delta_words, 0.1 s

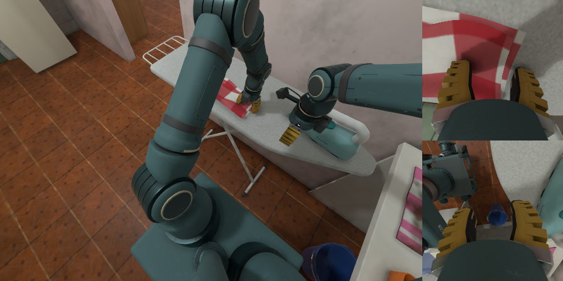R 250 447 275, 0 100 0, 65 0 76, 51. L 167 602 516, -2 100 2, 76 2 -64, 58. Camera 1494, 0 88 48, 100 0 0

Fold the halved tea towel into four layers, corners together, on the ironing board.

R away 1 tipaway 0 close 1 L left 1 down 5 away 1 tipaway 0 close 13
